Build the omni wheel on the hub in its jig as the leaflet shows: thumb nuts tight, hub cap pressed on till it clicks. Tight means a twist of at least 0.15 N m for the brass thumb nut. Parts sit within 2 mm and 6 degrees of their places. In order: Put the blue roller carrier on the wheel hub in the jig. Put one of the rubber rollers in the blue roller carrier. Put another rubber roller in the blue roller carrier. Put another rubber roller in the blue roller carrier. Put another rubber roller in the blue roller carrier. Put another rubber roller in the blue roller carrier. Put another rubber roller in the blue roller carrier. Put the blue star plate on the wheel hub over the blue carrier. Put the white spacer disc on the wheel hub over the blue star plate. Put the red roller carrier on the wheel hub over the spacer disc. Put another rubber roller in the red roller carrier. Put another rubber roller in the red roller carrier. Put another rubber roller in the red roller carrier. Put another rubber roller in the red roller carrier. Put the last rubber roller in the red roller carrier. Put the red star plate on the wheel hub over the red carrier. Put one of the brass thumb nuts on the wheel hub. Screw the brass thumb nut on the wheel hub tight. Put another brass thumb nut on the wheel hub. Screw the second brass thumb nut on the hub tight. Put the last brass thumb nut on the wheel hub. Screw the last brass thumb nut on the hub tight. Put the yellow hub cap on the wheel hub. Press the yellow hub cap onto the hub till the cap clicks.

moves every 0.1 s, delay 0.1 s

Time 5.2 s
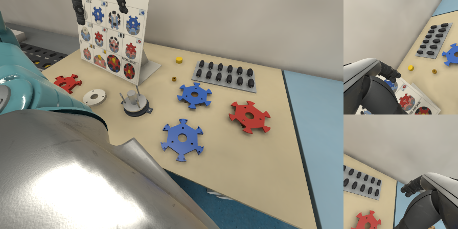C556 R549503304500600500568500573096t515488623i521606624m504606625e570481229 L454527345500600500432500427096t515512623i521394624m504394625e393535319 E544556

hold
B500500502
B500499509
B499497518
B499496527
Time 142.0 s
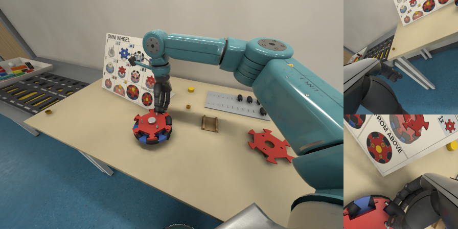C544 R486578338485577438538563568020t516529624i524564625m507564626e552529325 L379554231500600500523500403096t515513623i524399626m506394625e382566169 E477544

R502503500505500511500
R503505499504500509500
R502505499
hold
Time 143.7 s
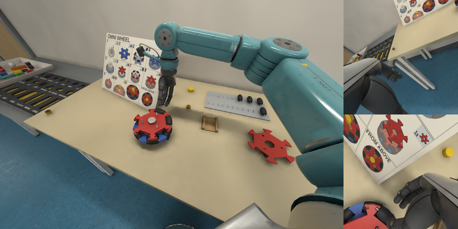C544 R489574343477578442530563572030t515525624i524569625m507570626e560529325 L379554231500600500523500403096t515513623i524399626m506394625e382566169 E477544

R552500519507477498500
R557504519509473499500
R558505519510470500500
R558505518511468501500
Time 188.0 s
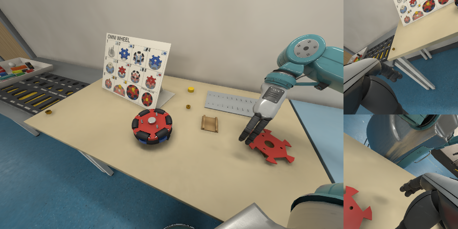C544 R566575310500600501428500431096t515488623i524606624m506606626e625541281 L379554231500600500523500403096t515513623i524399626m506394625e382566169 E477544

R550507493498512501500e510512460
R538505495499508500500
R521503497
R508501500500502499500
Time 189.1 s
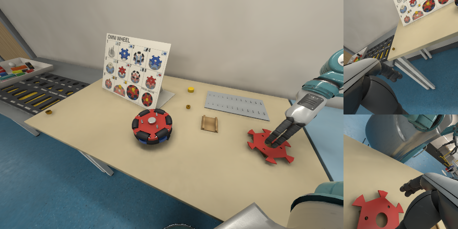C544 R586578307497600499417497444096t515488623i524606624m506606626e630547262 L379555231500600500523500403096t515513623i524399626m506394625e382566169 E477544

R500518501
R499522501
R499522500500499499500
R500520500
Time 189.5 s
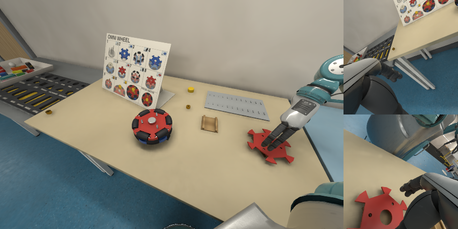C544 R586584308497600499417497444096t515488623i524606624m506606626e630547261 L379555231500600500523500403096t515513623i524399626m506394625e382566169 E477544

R500517500500500500500
R500514500
R500511499
hold
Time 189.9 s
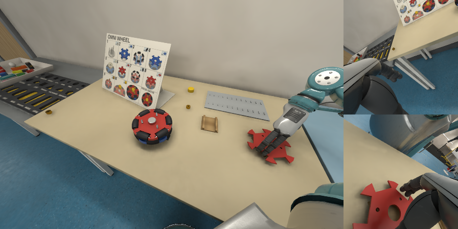C544 R586592308498600498418497443096t515488623i524606624m506606626e631547261 L379555231500600500523500403096t515513623i524399626m506394625e382566169 E477544

R500502500
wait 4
Rt500507502i500496501m500499500
Rt500510502i500492501m500493500
Rt500509501m500490500
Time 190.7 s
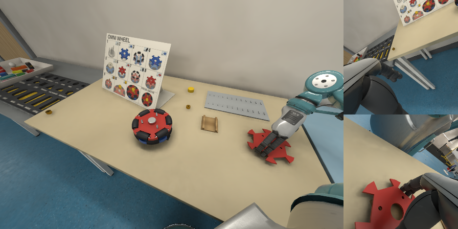C544 R586593308498600498418497444096t515489623i524605625m506606626e631547261 L379555231500600500523500403096t515513623i524399626m506394625e382566169 E477544

Rt500505501i500497501m500501500
Rt500509503i499497502m500501501
Rt500513503i499495502m500500501
Rt500511502i499493502m500497500
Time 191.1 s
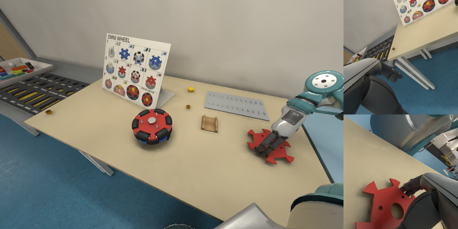C544 R586593308498600498418497444096t515492624i524604625m506604626e631547261 L379555231500600500523500403096t515513623i524399626m506394625e382566169 E477544

R500499500i499492502m500496500
R500498500t501509502
R500496500
R500495500t501510502
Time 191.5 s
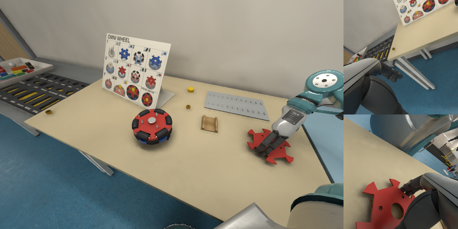C544 R586593308498600498417497444096t515493624i524603625m506604626e631547261 L379555231500600500523500403096t515513623i524399626m506394625e382566169 E477544

R500491500
R499487500e499503503
R496480501
R491474502
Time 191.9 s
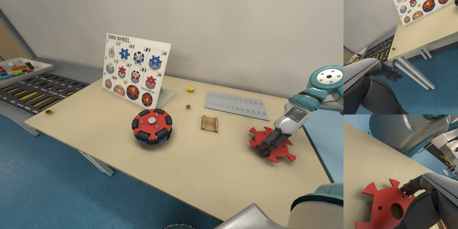C544 R586589308498600499417498444096t515493624i524603625m506603626e631547261 L379554231500600500523500403096t515513623i524399626m506394625e382566169 E477544

R477476504500502500500
R461482506500504500500
R450488507499505500500
R447491508500506500500
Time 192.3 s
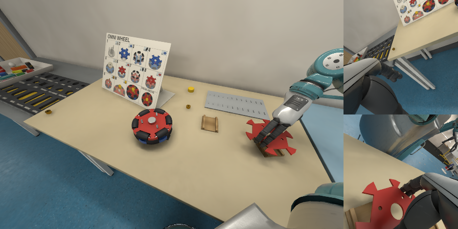C544 R577579309498600499416498446096t515493624i524603625m506603626e630545266 L379554231500600500523500403096t515513623i524399626m506394625e382566169 E477544

R446492508500507501500
R445492508500507501500
R445492508500508501500
R445492508500508501500
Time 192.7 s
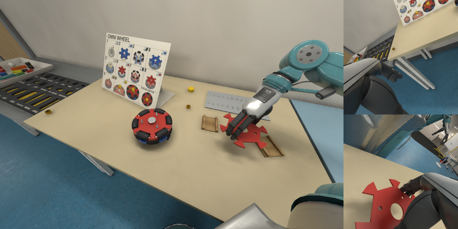C544 R554576312499600498411498454096t515493624i524603625m506603626e625542280 L379554231500600500523500403096t515513623i524399626m506394625e382566169 E477544

R446492508500508501500
R445492508500509501500e475485538
R445492508501509501500e472484535
R446492509501509501500
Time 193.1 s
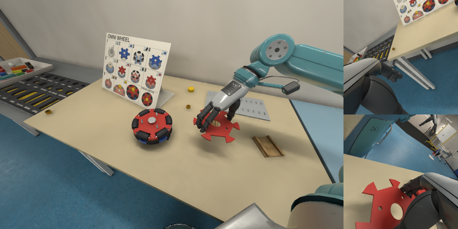C544 R532572315498600498407498464096t515493624i524603625m506603626e616538296 L379554231500600500523500403096t515513623i524399626m506394625e382566169 E477544

R446494509500508501500
R445495509500508501500
R444497508501508501500
R445498509501507501500e455487526
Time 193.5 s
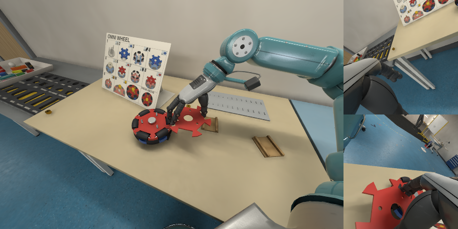C544 R512570318498600498403498474096t515493624i524603625m506603626e601532310 L379554231500600500523500403096t515513623i524399626m506394625e382566169 E477544

R447500509501506501500e457486521
R451501508501506501500
R461504506
R473508505501503500500
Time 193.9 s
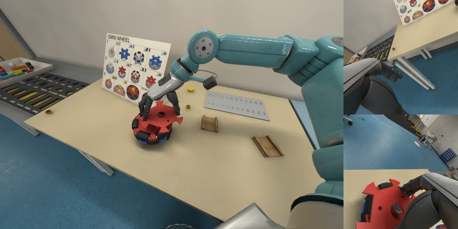C544 R487569321498600499401498484096t515493624i524603625m506603626e582527320 L379555231500600500523500403096t515513623i524399626m506394625e382566169 E477544

R486507504
hold
R499500501500500501500
hold
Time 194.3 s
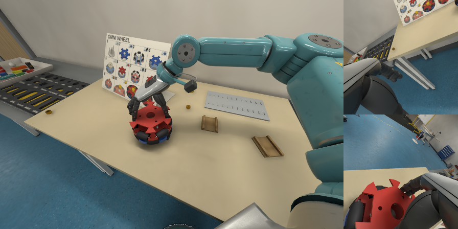C544 R480572322498600499401498487096t515493624i524603625m506603626e575527322 L379555231500600500523500403096t515513623i524399626m506394625e382566169 E477544

hold
R501505501499500500500
R502509501497501500500
R501509501
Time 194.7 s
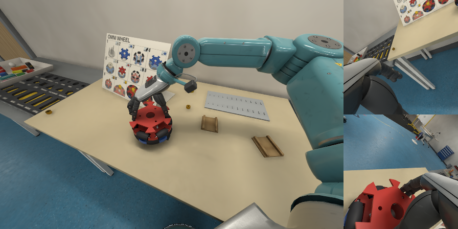C544 R480572323498600499401497487096t515493624i524603625m506603626e576527322 L379555231500600500523500403096t515513623i524399626m506394625e382566169 E477544

R500506500499500499500t500509502i501492502
R500504500
R500503500500500500500
R500503500
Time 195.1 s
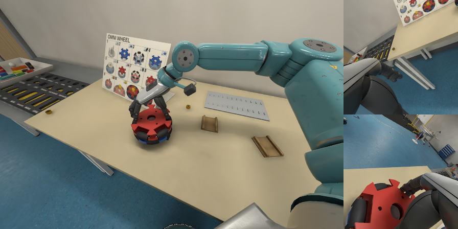C544 R480575323498600496401498487096t515492624i524603625m506603626e576529323 L379555231500600500523500403096t515513623i524399626m506394625e382566169 E477544

R500503500
R500502500500499500500
R500501500500497500500i499494502
hold
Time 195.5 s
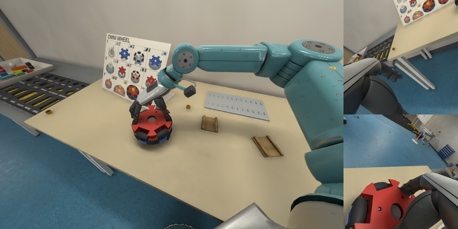C544 R480576323498600496401498487096t515492624i525602625m506603626e576530323 L379555231500600500523500403096t515513623i524399626m506394625e382566169 E477544

hold
hold
hold
Rt500506501i499496501m500499500
